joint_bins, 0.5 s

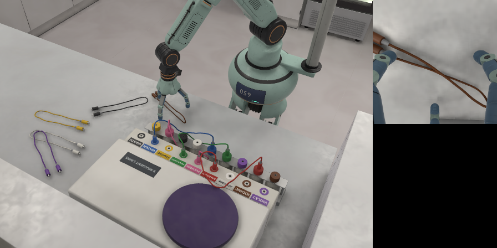R joints 28 30 106 5 38 -96, 419 -228 27, 0 0 -100, 44 90 0, 135, tips 0 -76 146, 66 38 147, -65 37 147. Torso joints 298. Base. Camera 1360 392 1027, -62 -35 -70, -50 86 1

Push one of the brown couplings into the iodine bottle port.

127 132 128 128 124 128 242 128 128 128 128 128 128 128 128 128 128 128 128 128
